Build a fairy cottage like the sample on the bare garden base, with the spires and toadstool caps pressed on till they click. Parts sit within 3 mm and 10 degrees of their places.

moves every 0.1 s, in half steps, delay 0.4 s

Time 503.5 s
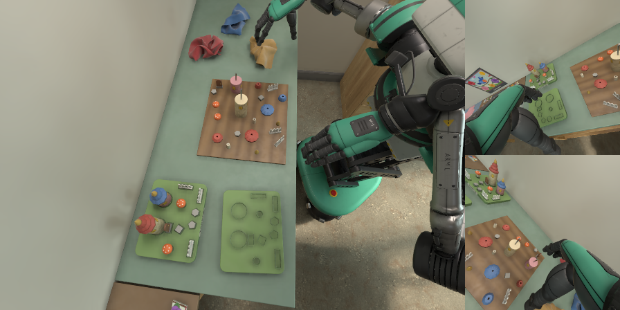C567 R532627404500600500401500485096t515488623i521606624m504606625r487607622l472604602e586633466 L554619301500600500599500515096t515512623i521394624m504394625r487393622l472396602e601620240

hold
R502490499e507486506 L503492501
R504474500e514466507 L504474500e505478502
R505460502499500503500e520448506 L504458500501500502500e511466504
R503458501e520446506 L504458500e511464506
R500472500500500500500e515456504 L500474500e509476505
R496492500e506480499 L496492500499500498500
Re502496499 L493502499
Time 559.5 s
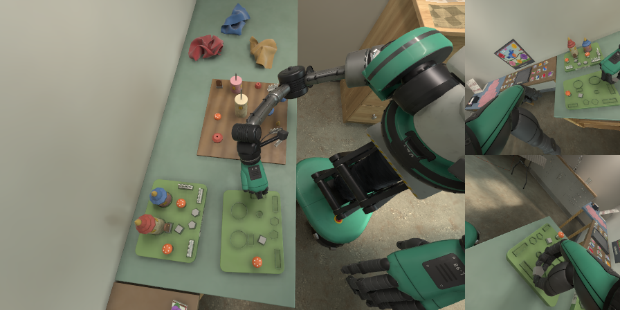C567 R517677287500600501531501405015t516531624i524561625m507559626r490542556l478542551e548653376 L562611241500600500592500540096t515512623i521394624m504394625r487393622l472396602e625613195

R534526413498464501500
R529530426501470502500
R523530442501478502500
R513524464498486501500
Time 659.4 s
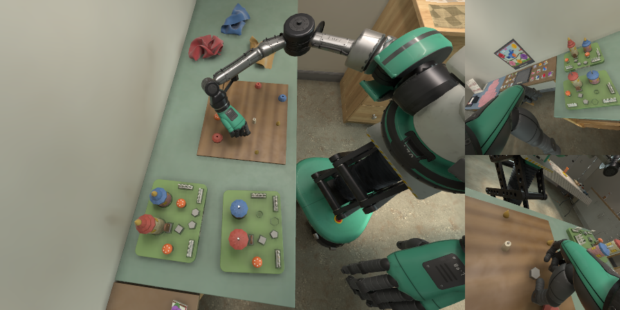C567 R498690354500600500575500433022t516522606i517572607m506544575r490540566l479539560e548624403 L562611241500600500592500540096t515512623i521394624m504394625r487393622l472396602e625613195

R500530500
R500522500t500502500i500498500
R500514500t501505500i501495500
R500508500
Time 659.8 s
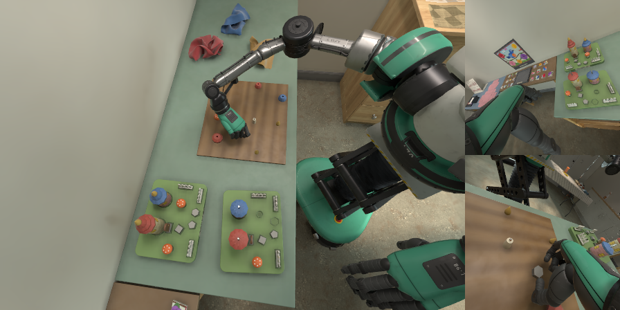C567 R498696353500600500575500434022t516522606i517572607m506544575r490540566l479539560e548626402 L562611241500600500592500540096t515512623i521394624m504394625r487393622l472396602e625613195

Ri501495500
Ri500495500
Rt500501500
Rt500502500i500495500
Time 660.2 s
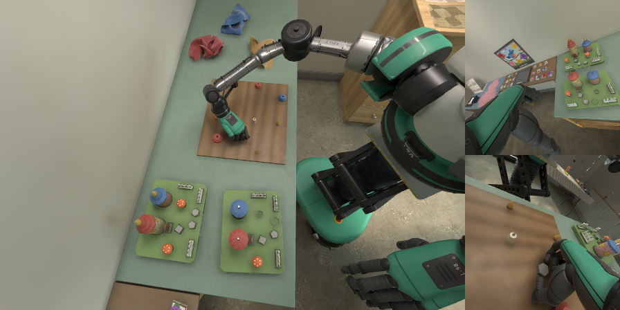C567 R498699354500600500575500434016t517526606i517568607m506544575r490540566l479539560e548628401 L562611241500600500592500540096t515512623i521394624m504394625r487393622l472396602e625613195

Rt500503500i500495500
Rt500501500i500499500
Rt500502499i500499499m500500499r500500499l500500499
Rt501504498i501496497m500500497r500500497l501500497
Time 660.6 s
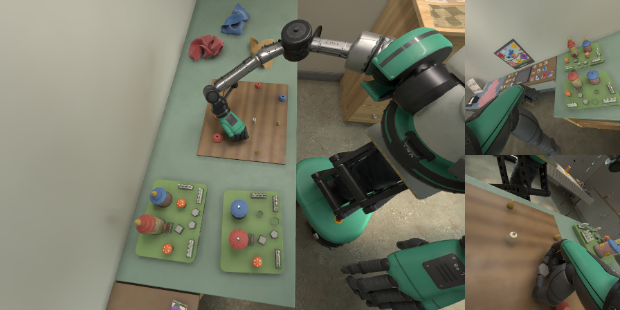C567 R498699353500600500575500434011t517527606i518563608m506544575r490540566l479539560e548628401 L562611241500600500592500540096t515512623i521394624m504394625r487393622l472396602e625613195

R500498500t500505498i501494497
R500492500t500504498m500500497r500500497l501501497
R499482498t500506498i501493497m500500497r500500497l501500497
R501464493500498500500m500500497r500500497l500500498
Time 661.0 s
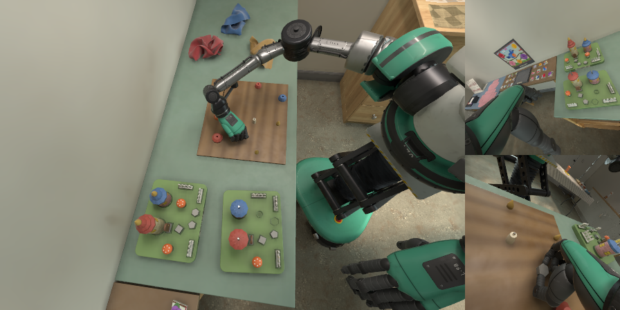C567 R498699354500600500575500434010t517529606i518563608m506544573r490540565l479539559e548628401 L562611241500600500592500540096t515512623i521394624m504394625r487393622l472396602e625613195

R506448484500496500500m500500497r500500497l500500498
R516438462500490500500e497476499
R525438441500486500500m500500497r500501497l500501498e491476489
R530444419500482500500e485482476
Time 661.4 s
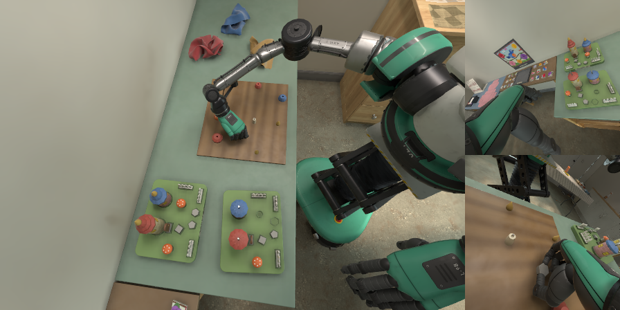C567 R498696353500600500575500434009t518530606i518563608m506544569r490540561l479539555e548627402 L562611241500600500592500540096t515512623i521394624m504394625r487393622l472396602e625613195

R533454407500480500500m500500497l500501498e478490464
R537464399500478500500m500500497r500501498e475492452
R540472397500476500500e473494444
R539476395500476500500m500501499r499501499l500501499e474494435
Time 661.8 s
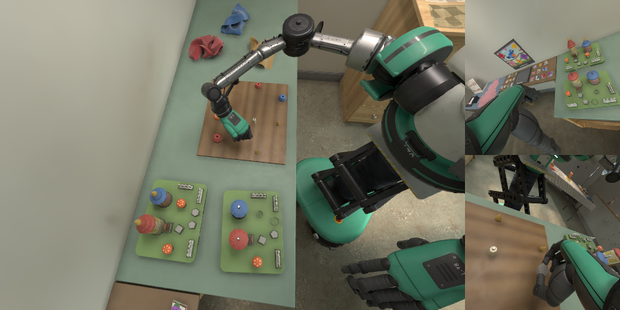C567 R502683342499600500581501442009t518530607i518563608m506544566r490540558l479540553e546622400 L562611241500600500592500540096t515512623i521394624m504394625r487393622l472396602e625613195

R539484395499476498500e475498428
R539490395500476500500e479500422
R539496395500478500500r500502499e483502416
R539502395500478500500e487504410
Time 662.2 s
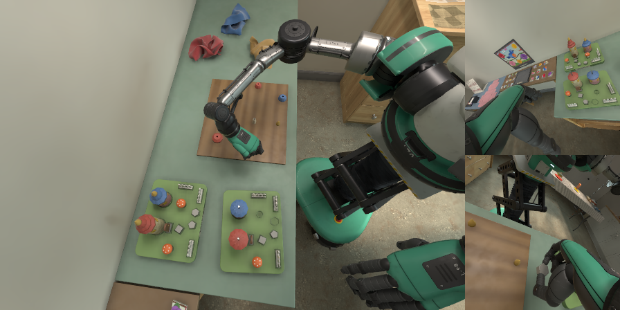C567 R510677320499600501590501456009t518530607i518563608m506544563r490541556l478541551e541621388 L562611241500600500592500540096t515512623i521394624m504394625r487393622l472396602e625613195

R539506395498476501500e492506403
R539512395498476501500e500508400
R540518397498476501500e509508396
R538532403500478500500e519516394
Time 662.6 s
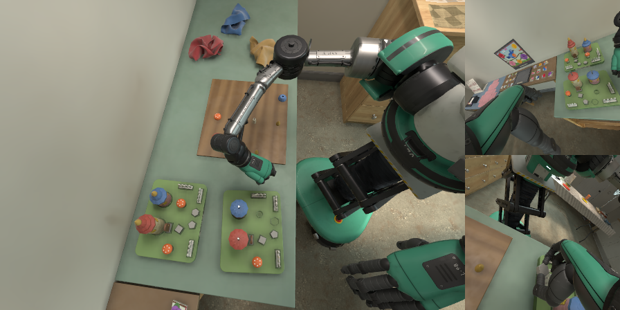C567 R518676298500600501596501472010t518530607i518563608m506545563r490543556l478542551e537621370 L562611241500600500592500540096t515512623i521394624m504394625r487393622l472396602e625613195

R534540409498480501500e526518395
R526550430498484501500
R519552453499488503500
R509542476
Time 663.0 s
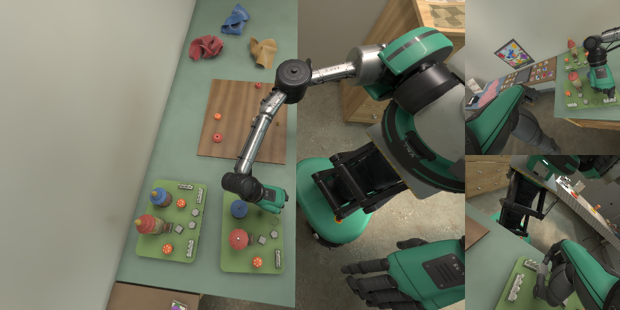C567 R526680277500600501599500489010t518530607i518563608m506545563r490543555l478542551e539623348 L562611241500600500592500540096t515512623i521394624m504394625r487393622l472396602e625613195

R502530490
R499514498
hold
hold
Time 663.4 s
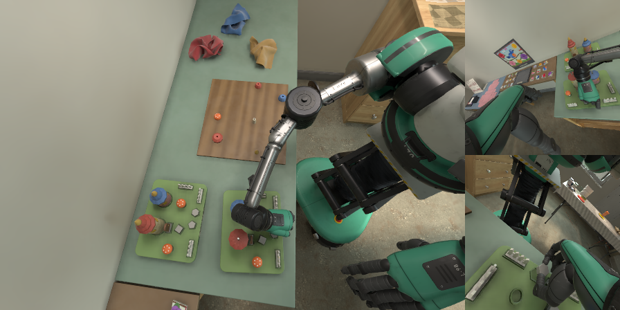C567 R531690266499600501600501498010t518530607i518563608m506545563r490543555l478542551e544628333 L562611241500600500592500540096t515512623i521394624m504394625r487393622l472396602e625613195

hold
R498504501498500501500
R497510499497500499500
R499514498
R500512500
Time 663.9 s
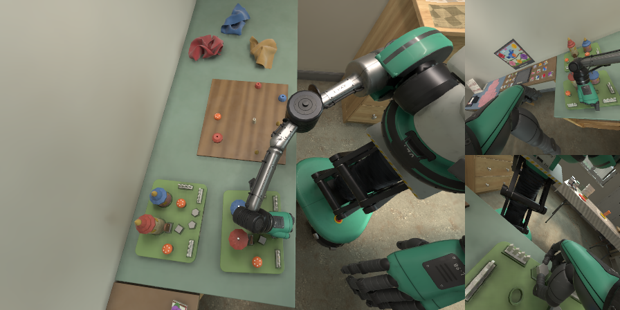C567 R531692265499600500600501497010t518530607i518563608m506545563r490543555l478542551e545629333 L562611241500600500592500540096t515512623i521394624m504394625r487393622l472396602e625613195

R500510500
R500510500
R500508500
R500506500
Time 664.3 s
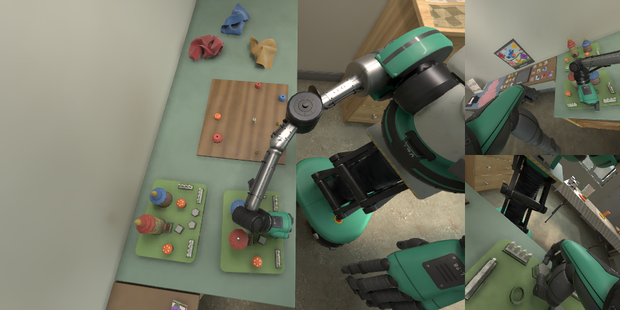C567 R530694265499600499600501497010t518530607i518563608m506545563r490543555l478542551e545630332 L562611241500600500592500540096t515512623i521394624m504394625r487393622l472396602e625613195

R500504500
hold
hold
Rt500503499i501496499
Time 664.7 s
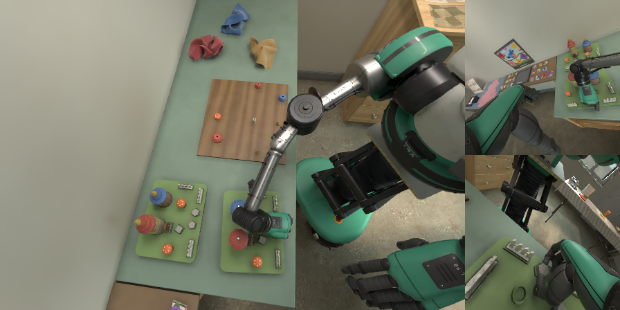C567 R530696265499600499600501497010t518530607i518563608m506545563r490543555l478542551e546631332 L562611241500600500592500540096t515512623i521394624m504394625r487393622l472396602e625613195

Rt499500500i500499500
Rt500499500i500501500
Rt500498500i500502500
Rt500497500i500503500
Rt500496500i499503500
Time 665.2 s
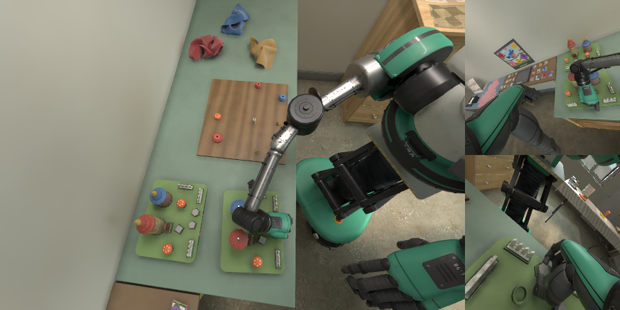C567 R530696265500600499600500497010t518530607i518563608m506545563r490543555l478542551e546631332 L562611241500600500592500540096t515512623i521394624m504394625r487393622l472396602e625613195

Rt499494500i498507500m500499504r500498504l500499503
Ri499507501m500499507
Rt499498500m500499507r500498507l501498506
Rt500501500i500500501m500500506l500499503
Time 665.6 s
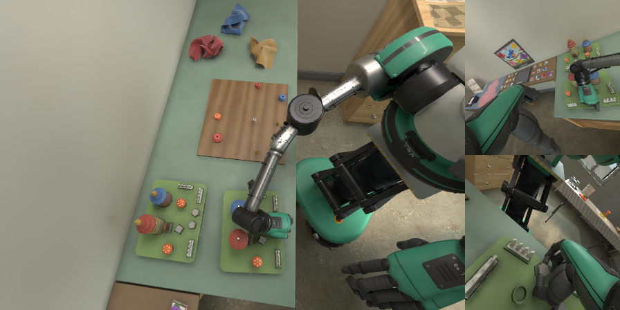C567 R530696265499600499600501497013t518527606i518565607m506545563r490543555l478542551e546631332 L562611241500600500592500540096t515512623i521394624m504394625r487393622l472396602e625613195

R500494500i500499500m500500504r500500504l500500503
R500482500m500500503r500500502l500500502
R500466509t500501500r500500503l501499503
R498450525500506500500t500502499i501497499m500500499r500500501l501499501
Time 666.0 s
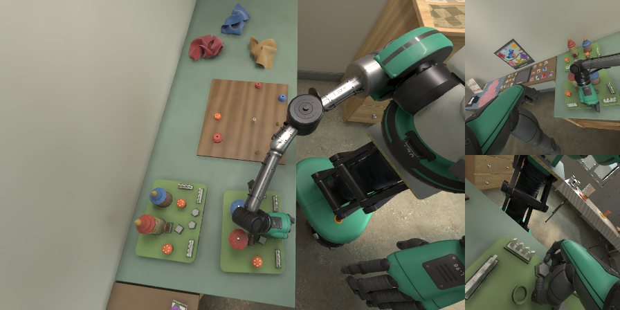C567 R530696265499600499600501497021t517522606i517572608m506543570r490541562l478540556e546631332 L562611241500600500592500540096t515512623i521394624m504394625r487393622l472396602e625613195

R494444551500512500500t500501500i500498500m500500501r500500501l501500501e464470581
R489448579499520498500i500499500m500500501e462470613
R487460600499524498500t500503499i500497499m500500499r500500499l500500499e472480630
R486470609499526498500t500499500i500499500m500501500r500500501l500500501e484486634
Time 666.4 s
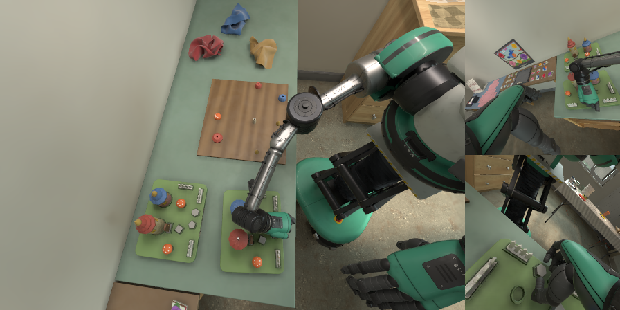C567 R530692266499600499600501497019t517524606i517571608m506543574r490540565l478539559e543629336 L562611241500600500592500540096t515512623i521394624m504394625r487393622l472396602e625613195

R485476611501526497500t500502500i500497500m500500499r500500499l500500499e497488628
R484482614501528497500t500500501i500500501m500500501r500500501l500500501e508490623
R484486614502528499500t500502500i500498500r500500499l501500500e520492620
R484490614502528499500t501500500i500501500r500500501l500500501e529492612
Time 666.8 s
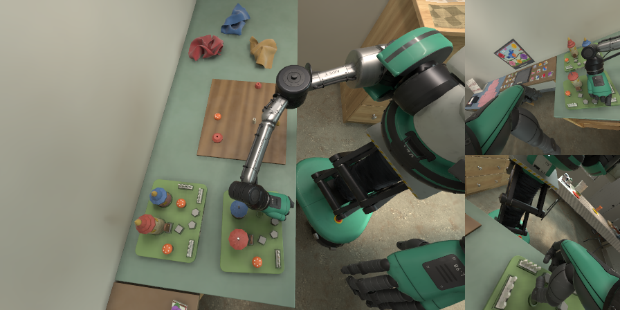C567 R528682283499600498598501483015t517526606i517567607m506543573r490540565l479539559e537624362 L562611241500600500592500540096t515512623i521394624m504394625r487393622l472396602e625613195

R486494613501528497500t501500500e538494606
R484496614501526497500t500499500e543494599
R484500614501526497500e549494592
R483502612502526499500
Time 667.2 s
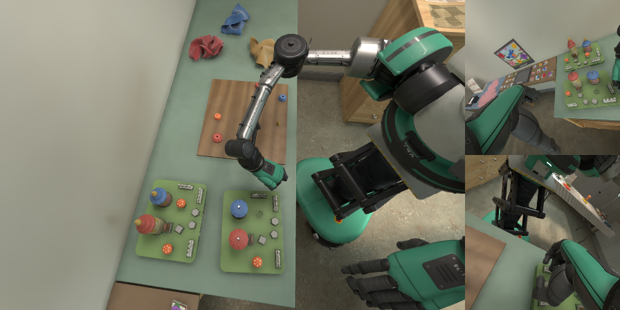C567 R524678306498600499593501464014t517527606i517566608m506543574r490540566l479539559e541622387 L562611241500600500592500540096t515512623i521394624m504394625r487393622l472396602e625613195

R485504611502528499500
R487508610502528499500
R486512609501526497500
R486520607501526497500
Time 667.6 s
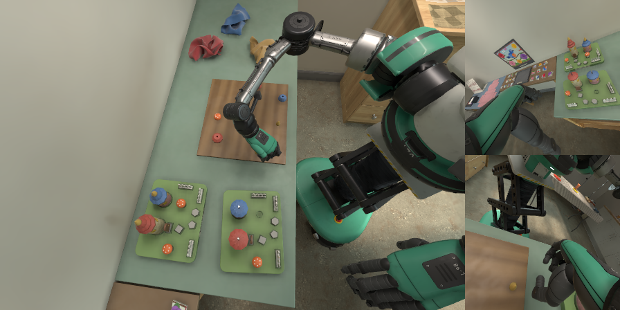C567 R521678330499600499584500446015t517526606i517567608m506544574r490540566l478539560e551620407 L562611241500600500592500540096t515512623i521394624m504394625r487393622l472396602e625613195

R486526593502522499500
R490534576500518500500
R492534552500512500500
R495528528
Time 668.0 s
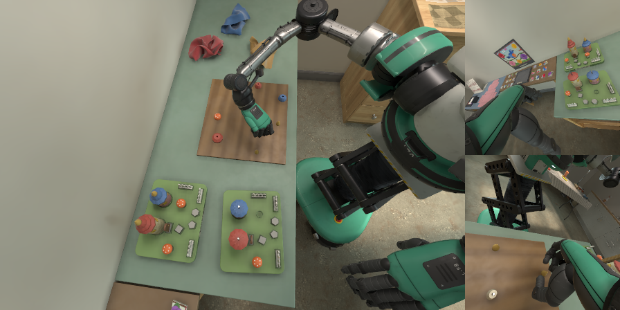C567 R518680353500600499572500431015t517526606i517567608m506544574r490540566l478539560e563620420 L562611241500600500592500540096t515512623i521394624m504394625r487393622l472396602e625613195

R498518510503502501500
hold
hold
hold
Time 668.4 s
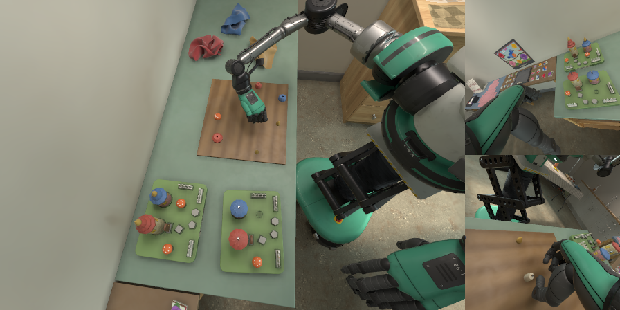C567 R516687367500600499563499423015t517526606i517567608m506544574r490540566l478539560e567620424 L562611241500600500592500540096t515512623i521394624m504394625r487393622l472396602e625613195

hold
R500508500
R500518500
R502528499
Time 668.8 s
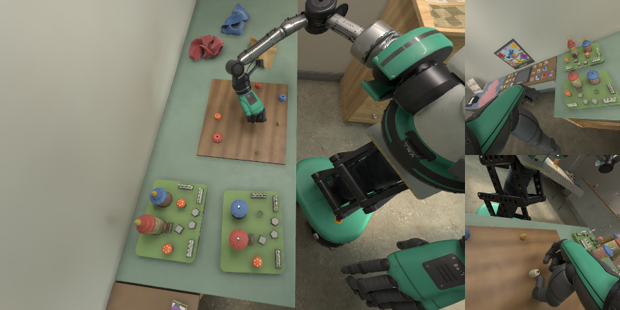C567 R516688368500600500563500422015t517526606i517567608m506544574r490540566l478539560e567620424 L562611241500600500592500540096t515512623i521394624m504394625r487393622l472396602e625613195

R502534499
R500532500
R500524500t500503500i500497500
R500514500t500505500i500495500
R500506500
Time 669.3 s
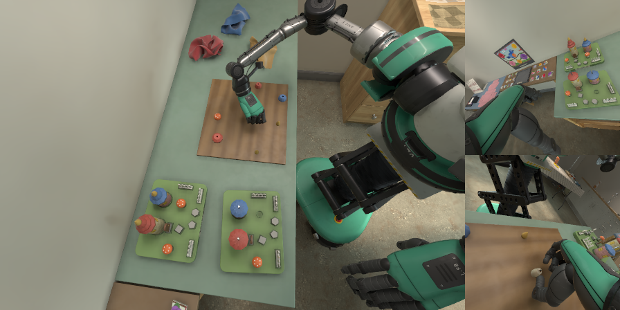C567 R516693368500600500563500422015t517526606i517567608m506544574r490540566l478539560e566621423 L562611241500600500592500540096t515512623i521394624m504394625r487393622l472396602e625613195

Rt500503500i500495500
Ri500495500
Rt500502500i500495500
Rt500503500i500495500
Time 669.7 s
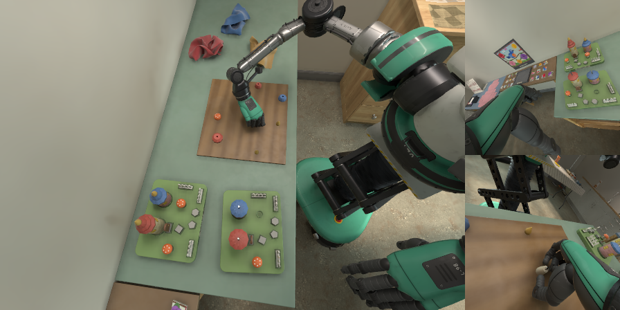C567 R516697368500600500563500422010t517529606i518564608m506544574r490540566l478539560e566622422 L562611241500600500592500540096t515512623i521394624m504394625r487393622l472396602e625613195

Rt500500499i500499499
Rt501503498i501496497m500500498r500500498l501500498
Rt501506497i501494496m500500497r500500497
Rt501507497i502493496m500500497r500500497l501500497
